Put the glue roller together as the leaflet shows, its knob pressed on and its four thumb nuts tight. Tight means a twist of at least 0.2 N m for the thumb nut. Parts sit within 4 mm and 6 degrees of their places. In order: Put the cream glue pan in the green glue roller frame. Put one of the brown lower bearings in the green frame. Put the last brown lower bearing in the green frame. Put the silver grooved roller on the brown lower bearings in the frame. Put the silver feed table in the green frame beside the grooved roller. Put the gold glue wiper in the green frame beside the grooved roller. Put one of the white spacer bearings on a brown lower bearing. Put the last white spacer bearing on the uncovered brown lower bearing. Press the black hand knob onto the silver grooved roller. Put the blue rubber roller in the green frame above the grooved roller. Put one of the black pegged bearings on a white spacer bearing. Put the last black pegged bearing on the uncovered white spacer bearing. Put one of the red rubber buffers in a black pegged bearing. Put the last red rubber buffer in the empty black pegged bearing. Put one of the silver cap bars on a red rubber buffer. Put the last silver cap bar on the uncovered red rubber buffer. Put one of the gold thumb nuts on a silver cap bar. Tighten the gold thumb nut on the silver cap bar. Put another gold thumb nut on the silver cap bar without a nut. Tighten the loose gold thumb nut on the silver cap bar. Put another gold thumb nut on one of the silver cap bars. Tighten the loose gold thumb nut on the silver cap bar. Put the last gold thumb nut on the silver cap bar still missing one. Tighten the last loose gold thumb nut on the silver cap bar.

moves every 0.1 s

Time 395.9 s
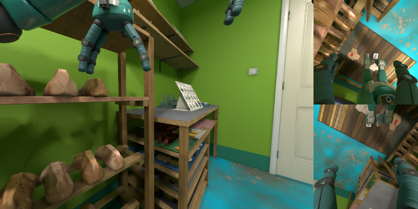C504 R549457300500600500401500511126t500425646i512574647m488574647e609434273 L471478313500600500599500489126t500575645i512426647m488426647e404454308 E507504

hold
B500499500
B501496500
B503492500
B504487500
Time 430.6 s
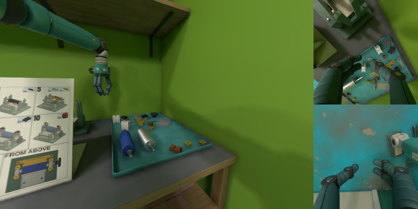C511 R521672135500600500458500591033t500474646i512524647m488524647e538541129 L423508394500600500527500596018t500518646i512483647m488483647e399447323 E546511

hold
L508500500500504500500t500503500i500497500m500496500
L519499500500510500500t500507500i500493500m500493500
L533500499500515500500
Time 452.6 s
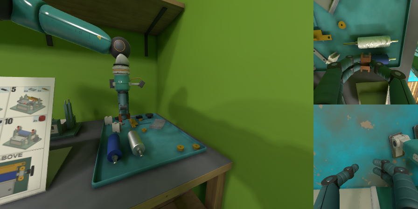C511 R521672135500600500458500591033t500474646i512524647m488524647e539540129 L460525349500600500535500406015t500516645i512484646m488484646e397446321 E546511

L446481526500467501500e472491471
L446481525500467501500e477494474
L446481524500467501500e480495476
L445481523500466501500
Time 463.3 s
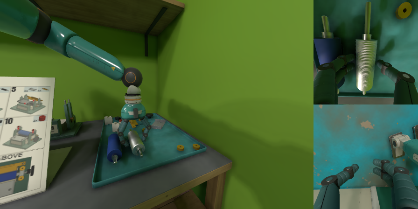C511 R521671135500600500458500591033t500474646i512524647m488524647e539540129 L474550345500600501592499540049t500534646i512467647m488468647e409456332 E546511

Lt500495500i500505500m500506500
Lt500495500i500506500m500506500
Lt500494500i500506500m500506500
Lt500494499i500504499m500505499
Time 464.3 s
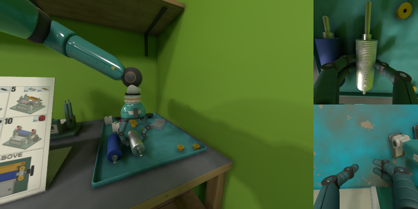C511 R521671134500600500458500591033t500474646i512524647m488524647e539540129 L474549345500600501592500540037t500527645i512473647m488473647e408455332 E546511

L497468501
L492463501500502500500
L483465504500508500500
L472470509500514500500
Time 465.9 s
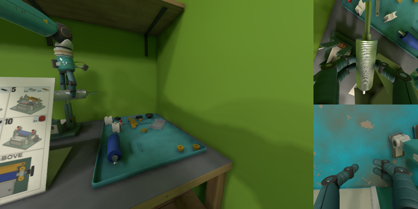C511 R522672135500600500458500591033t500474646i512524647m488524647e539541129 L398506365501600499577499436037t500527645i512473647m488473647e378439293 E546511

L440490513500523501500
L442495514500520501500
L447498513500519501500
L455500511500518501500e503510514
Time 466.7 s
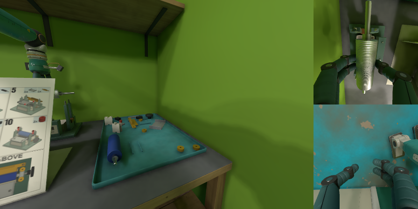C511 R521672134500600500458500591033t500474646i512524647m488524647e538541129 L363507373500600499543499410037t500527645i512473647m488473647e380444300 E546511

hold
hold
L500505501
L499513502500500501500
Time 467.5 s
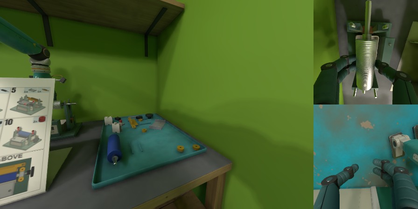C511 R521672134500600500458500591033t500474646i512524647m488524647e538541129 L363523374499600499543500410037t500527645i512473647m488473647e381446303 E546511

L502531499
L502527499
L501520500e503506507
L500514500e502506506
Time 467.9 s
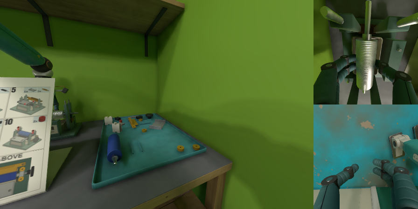C511 R521672134500600500458500591033t500474646i512524647m488524647e538541129 L363534374499600499543499410037t500527645i512473647m488473647e383448307 E546511

L500506500e500504503
hold
hold
hold
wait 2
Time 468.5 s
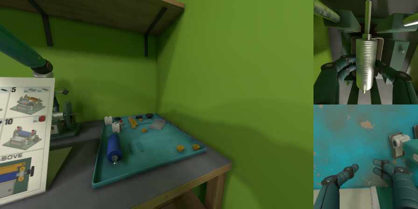C511 R522672134500600500458500591033t500474646i512524647m488524647e538541129 L363535374499600499543500410037t500527645i512473647m488473647e383449307 E546511

L500497499
hold
hold
hold
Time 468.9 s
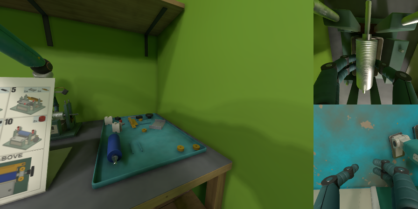C511 R521672134500600500458500591033t500474646i512524647m488524647e538541129 L363535374499600499543500410037t500527645i512473647m488473647e383449307 E546511

L500501500501500498500
L499503500502500496500
L499504500
L500503500
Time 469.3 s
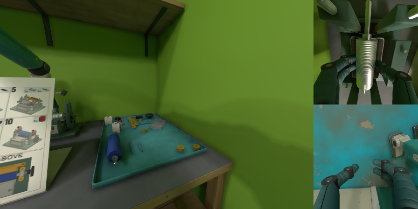C511 R521672134500600500458500591033t500474646i512524647m488524647e539541129 L363537374502600501543500410037t500527645i512473647m488473647e382450307 E546511

L499502499500500499500
L497500498
L497499499
L499499500500500501500
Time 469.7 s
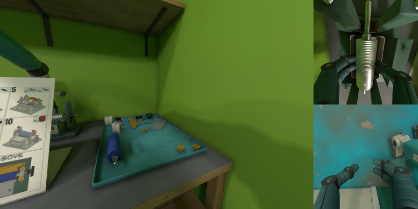C511 R521672134500600500458500591033t500474646i512524647m488524647e538541129 L362538373503600501543499410037t500527645i512473647m488473647e383450308 E546511

L501500500499500503500
L501502500498500504500
L501503501
L501502501
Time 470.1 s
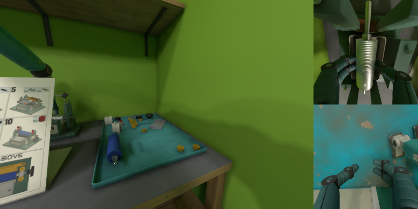C511 R521672134500600500458500591033t500474646i512524647m488524647e538541129 L362540373499600499543499410037t500527645i512473647m488473647e384450309 E546511

L501500500500500501500
hold
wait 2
L500500500t500484495i500513497m500514496
Lt500501500i500501500m500501500
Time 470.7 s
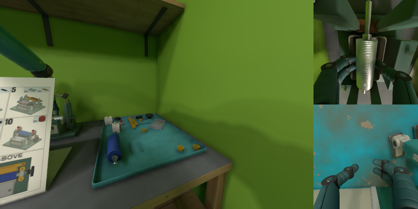C511 R521672134500600500458500591033t500474646i512524647m488524647e538541129 L363540373499600499543500410038t500528645i512473647m488473647e384450310 E546511

Lt500501500i500499500m500499500
Lt500502500i500497500m500497500
Lt500502500i500496500m500496500
Lt500506500i500494500m500493500
Lm500495500
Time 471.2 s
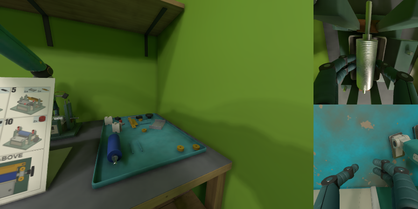C511 R521672134500600500458500591033t500474646i512524647m488524647e538541129 L363540374499600499543500410047t500532645i512468647m488468647e384450310 E546511

L500500500
hold
hold
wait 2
L500495500
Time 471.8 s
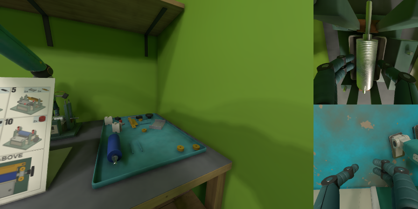C511 R521672134500600500458500591033t500474646i512524647m488524647e538541129 L363540374498600499543500410054t500536645i512465647m488465647e384450310 E546511

L500486500
L499479500500499500500
L500476500
L500474500500498500500
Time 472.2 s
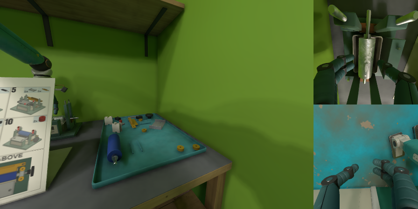C511 R521672135500600500458500591033t500474646i512524647m488524647e538541129 L363531374499600499544500410054t500536645i512465647m488465647e382448307 E546511

L500473500
L500472500500499500500
L502472500500499500500
L506472500500498499500
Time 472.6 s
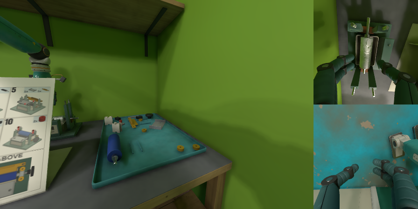C511 R521672134500600500458500591033t500474646i512524647m488524647e538541129 L363518374499600499546500411054t500536645i512465647m488465647e381445303 E546511

L511471501500498500500
L522471503500491500500e499496497
L537473506500478500500
L550475509500471500500
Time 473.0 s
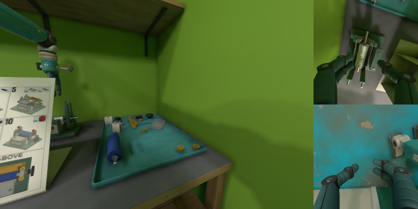C511 R521672135500600500458500591033t500474646i512524647m488524647e539541129 L375506376499600499565500424054t500536645i512465647m488465647e381443301 E546511

L557476510500470500500
L560479511500472500500
L561484511500474499500
L562490511500474499500
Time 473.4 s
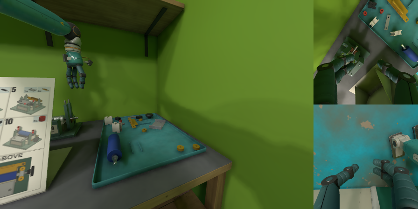C511 R521672135500600500458500591033t500474646i512524647m488524647e539541129 L401497381499600499590501456054t500536645i512465647m488465647e385441307 E546511

L564496512500474500500
L565504511500469500500
L564512509500462500500
L563518509501460499500
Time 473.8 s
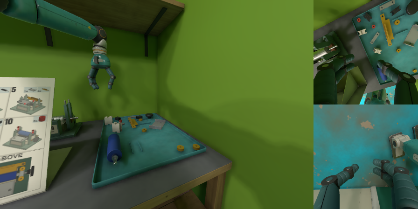C511 R521672134500600500458500591033t500474646i512524647m488524647e538541129 L430500385499600499600501504054t500536645i512465647m488465647e394444318 E546511

L560521511501463499500
L558523511500467500500
L558524511500469500500e536512525
L558523511501469500500
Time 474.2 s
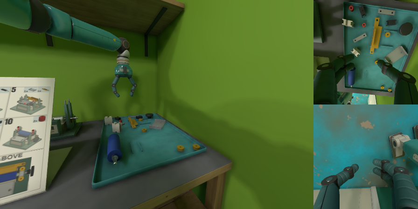C511 R521672134500600500458500591033t500474646i512524647m488524647e539541129 L455510390500600499586501551054t500536645i512465647m488465647e408450330 E546511

L561522511501469500500
L561525510500470500500
L560524512501470499500
L554523511501469500500
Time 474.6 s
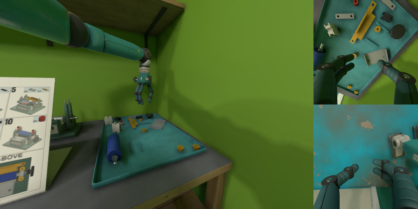C511 R521672134500600500458500591033t500474646i512524647m488524647e538541129 L482521395500600499554501584054t500536645i512465647m488465647e429457339 E546511

L544521508501468500500
L534525506501475500500
L527533506501488499500
L518535504
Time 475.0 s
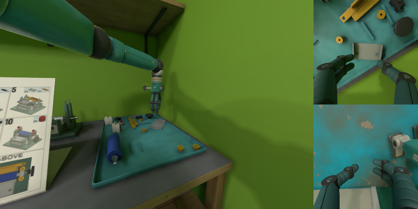C511 R521672134500600500458500591033t500474646i512524647m488524647e538541129 L496533398500600499528500596054t500536645i512465647m488465647e446465342 E546511

L508528502
L501517501
L499507500
hold
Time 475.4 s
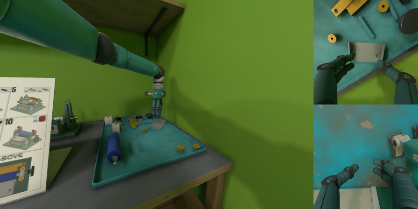C511 R521672135500600500458500591033t500474646i512524647m488524647e539541129 L497539398501600500528500596054t500536645i512465647m488465647e449469342 E546511

L500500500
hold
Lt500508500i500492500m500492500
Lt500517500i500483500m500483500
Lt500523500i500476500m500476500
Lt500524500i500476500m500474499
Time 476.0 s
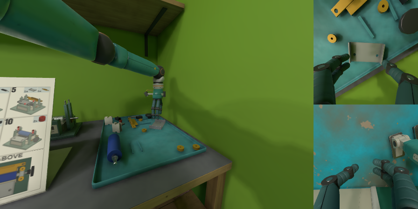C511 R521672134500600500458500591033t500474646i512524647m488524647e538541129 L497539398501600500528500596084t500551646i512450647m488450648e449469342 E546511

Lt500517500i500481499m500480499
Lt500511500i500488499
Lt500507499
hold
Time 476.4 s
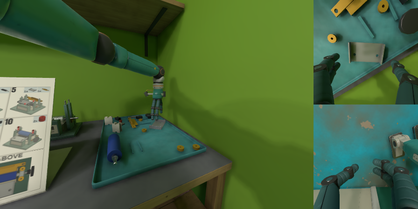C511 R521672135500600500458500591033t500474646i512524647m488524647e538541129 L497539398501600500528500596122t500570646i512431647m488430647e449469342 E546511

Lt500502500
Lt500500501
Lt500499500
hold
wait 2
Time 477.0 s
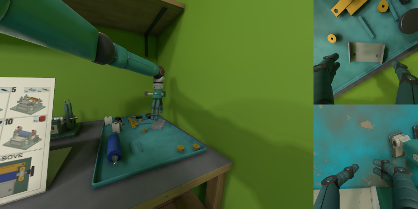C511 R521672135500600500458500591033t500474646i512524647m488524647e538541129 L497539398501600500528500596124t500571645i512430647m488430647e449469342 E546511

L500505501
L499515501500500501500
L499523501
L499525500
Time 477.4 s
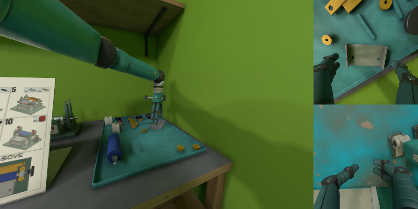C511 R521672134500600500458500591033t500474646i512524647m488524647e538541129 L496546399500600500528500596124t500571645i512430647m488430647e451472342 E546511

L500523499
L500517500
L500510500
hold
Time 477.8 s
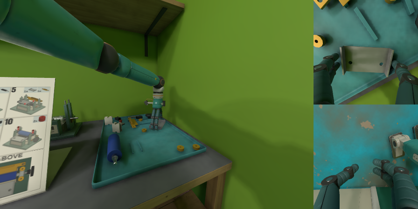C511 R521672135500600500458500591033t500474646i512524647m488524647e538541129 L496553399500600500528500596124t500571645i512430647m488430647e452476341 E546511

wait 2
Lt500495500i500505500m500505500
hold
Lt500496500i500505500m500505500
Lt500497500i500505500m500505500
Li500505500m500505500
Lt500497500i500505500m500505500
Lt500496502i500503501m500503501
Lt500481503i500513502m500513502
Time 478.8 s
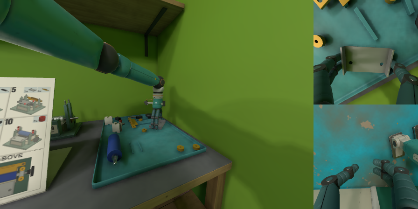C511 R521672135500600500458500591033t500474646i512524647m488524647e538541129 L496553399500600500528500596109t500565646i512439647m488439647e452476341 E546511

Lt500468502i500523502m500523502
Lt500464500i500526501m500527501
Lt500464499i500529500m500529500
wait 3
L500495501
L501485501500501500500
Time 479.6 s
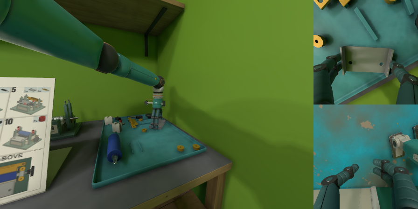C511 R521672134500600500458500591033t500474646i512524647m488524647e538541129 L496552399500600500528500596106t500563646i512440647m488440647e452476342 E546511

L499475500
L496471498
L488469496499502500500
L476469493499506500500
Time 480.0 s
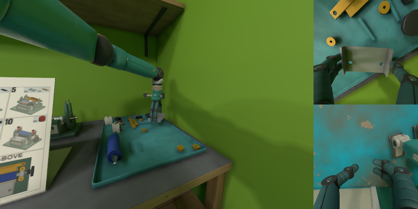C511 R521672135500600500458500591033t500474646i512524647m488524647e538541129 L494540398500600500530500595106t500563646i512440647m488440647e446469342 E546511

L463470490500509500500
L453472487500510500500
L447475485499510500500e447475487
L446475485499510500500e450475483
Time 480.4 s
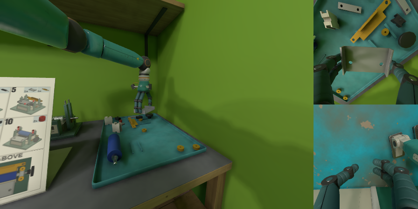C511 R521672135500600500458500591033t500474646i512524647m488524647e538541129 L475528393500600500543500590106t500563646i512440647m488440647e424458338 E546511

L446476485499510500500
L445476486499511500500
L445478486499511500500
L445479486500511501500
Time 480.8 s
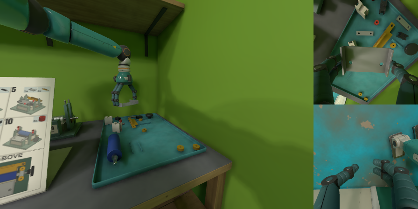C511 R521672134500600500458500591033t500474646i512524647m488524647e538541129 L451518386500600500557500582106t500563646i512440647m488440647e405450328 E546511

L444480485500512501500
L442481486499513500500
L441483485499512500500
L440485484500510500500
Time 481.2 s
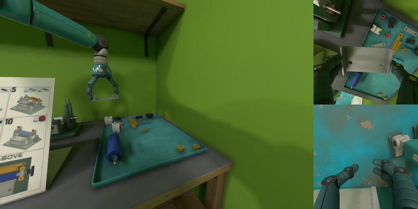C511 R521672134500600500458500591033t500474646i512524647m488524647e538541129 L426509379500600500571500570106t500563646i512440647m488440647e391442314 E546511

L440486481500509500500e475490465
L439488479499509500500e477493464
L439491478499509501500e480493465
L440492477500510501500e483494466
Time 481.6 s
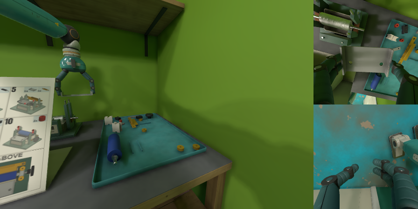C511 R522672135500600500458500591033t500474646i512524647m488524647e539541129 L399505370499600500580501560106t500563646i512440647m488440647e381438298 E546511

L442495478500511500500e485497469
L443500478500513500500e488500473
L450510482500512501500e490503480
L461525487
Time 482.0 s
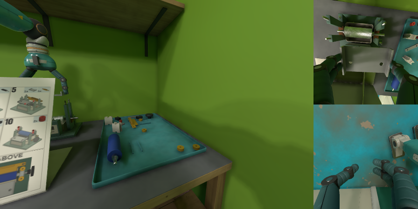C511 R521672135500600500458500591033t500474646i512524647m488524647e538541130 L376505361500600500590500545106t500563646i512440647m488440647e375438287 E546511

L474534492
L488539496
L497536498
L501528499500500500500e499508505
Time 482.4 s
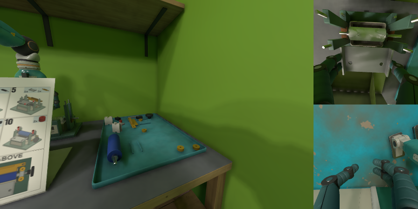C511 R521672134500600500458500591033t500474646i512524647m488524647e538541129 L368521358499600500590501543106t500563646i512440647m488440647e374441287 E546511

L502517501
L501507501
hold
hold
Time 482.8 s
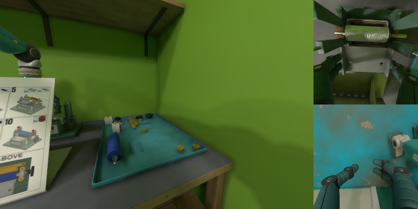C511 R521672135500600500458500591033t500474646i512524647m488524647e538541129 L369526359499600500590501543106t500563646i512440647m488440647e374443288 E546511

hold
L500506500
L500511500
L500508500
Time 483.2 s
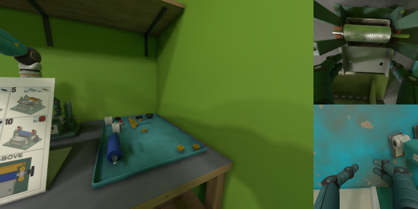C511 R521672134500600500458500591033t500474646i512524647m488524647e538541129 L369529359499600500590501543106t500563646i512440647m488440647e374443289 E546511

hold
hold
L500502500500500499500
L499505500
L499506500
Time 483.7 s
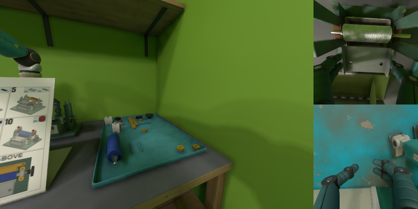C511 R521672134500600500458500591033t500474646i512524647m488524647e538541129 L368530358500600500590500543106t500563646i512440647m488440647e374444289 E546511

L500505499
L500505499
L500505499
hold
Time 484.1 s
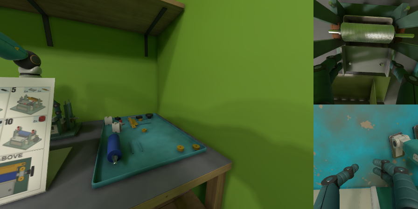C511 R521672135500600500458500591033t500474646i512524647m488524647e538541129 L368532358500600500590500543106t500563646i512440647m488440647e374444290 E546511

L500501500
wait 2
Lt500482502i500514501m500514501
Lt500499500i500500501m500500501
Lt500501500i500499500m500499500
Lt500502500i500498500m500498500
L500501500t500503500i500497500m500497500
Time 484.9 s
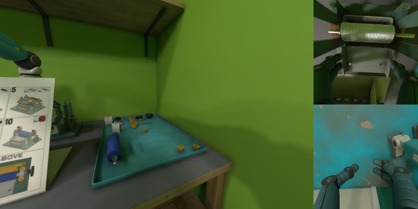C511 R521672135500600500458500591033t500474646i512524647m488524647e538541129 L368532358500600500590500543111t500566645i512438647m488438647e374444290 E546511

Lt500507500i500493500m500493500
Lt500505500
Lt500502500
hold
Lt500499500
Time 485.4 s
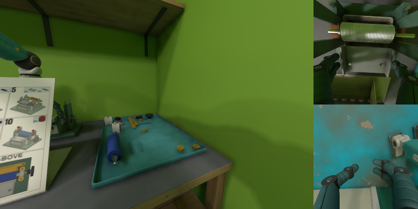C511 R521672135500600500458500591033t500474646i512524647m488524647e538541129 L369533358500600500590500543123t500571645i512431647m488431647e374444290 E546511

hold
hold
L500495500
L500487500500499500500
L500481500500498500500
